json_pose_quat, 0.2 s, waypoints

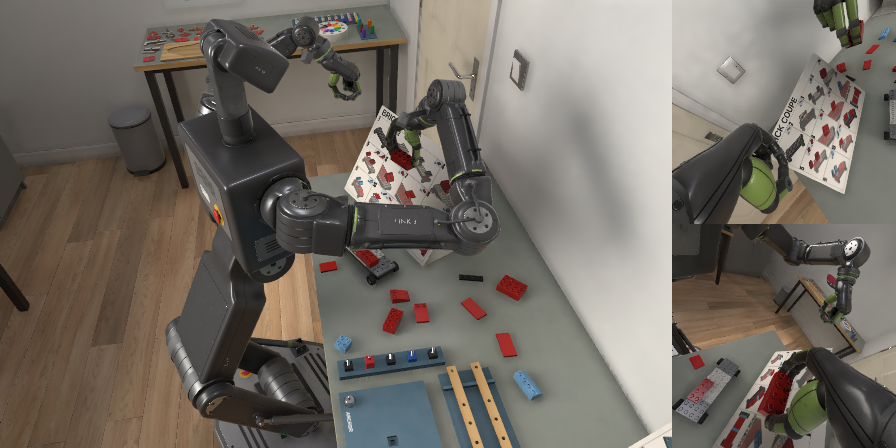R 406 -53 332, -1 -2 -100, -8 100 -2, 57, tips 15 9 125, 24 81 125, 6 81 125, -10 43 55, -22 42 50. L 444 270 325, 0 -1 -100, -77 64 -1, 0, tips 17 -42 106, 20 -51 108, 7 -45 64, -10 -42 57, -21 -42 52. Base. Camera -245 -868 1061, 36 65 -68, 85 -52 -5
{"right": {"position": [0.406, -0.053, 0.332], "rotation": [0.004, 0.040, -0.999, 0.009], "gripper": 0.057, "thumb": [0.015, 0.009, 0.125], "index": [0.024, 0.081, 0.125], "middle": [0.006, 0.081, 0.125], "ring": [-0.010, 0.043, 0.055], "little": [-0.022, 0.042, 0.050]}, "left": {"position": [0.444, 0.270, 0.325], "rotation": [0.000, -0.423, 0.906, -0.003], "gripper": 0.000, "thumb": [0.017, -0.042, 0.106], "index": [0.020, -0.051, 0.108], "middle": [0.007, -0.045, 0.064], "ring": [-0.010, -0.042, 0.057], "little": [-0.021, -0.042, 0.052]}, "base": [0.000, 0.000, 0.000]}

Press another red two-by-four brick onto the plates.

{"right": {"position": [0.407, -0.053, 0.332], "rotation": [0.004, 0.038, -0.999, 0.008], "gripper": 0.043, "thumb": [0.019, 0.057, 0.111], "index": [0.022, 0.056, 0.120], "middle": [0.005, 0.057, 0.118], "ring": [-0.010, 0.043, 0.056], "little": [-0.022, 0.042, 0.051]}, "left": {"position": [0.444, 0.269, 0.325], "rotation": [-0.001, -0.424, 0.906, -0.003], "thumb": [0.021, -0.062, 0.091], "index": [0.023, -0.033, 0.094], "little": [-0.022, -0.042, 0.052]}, "base": [-0.047, -0.001, -0.002]}
